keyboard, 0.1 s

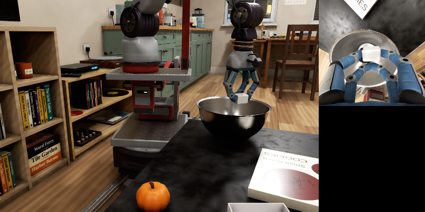R 260 202 845, -2 100 6, -95 0 -30, 33, tips 19 -25 145, 18 24 146, -18 3 146, -18 -6 145. Base. Camera 827, 0 27 96, 100 0 0

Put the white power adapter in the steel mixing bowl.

> d4 f9 w7 q1 x15
